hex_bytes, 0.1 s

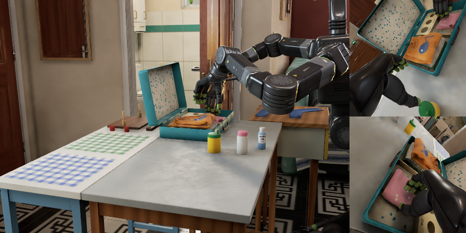R 204 407 1904, -3 100 -6, -36 -7 -93, 33, tips 15 23 124, 21 71 125, 4 71 125, -13 72 122, -28 74 110. L 133 285 1499, -4 100 5, 56 7 -82, 86, tips 15 4 124, 21 -98 125, 4 -97 125, -13 -98 122, -27 -95 107. Base. Camera 460, 0 22 98, 100 2 0

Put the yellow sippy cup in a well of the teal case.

8098127C081380980E94D8027E98008008128008008188008008158017FF8158007DC84C80F7F18017C41828008008007FA7F1800800800800800800800800800800800800800
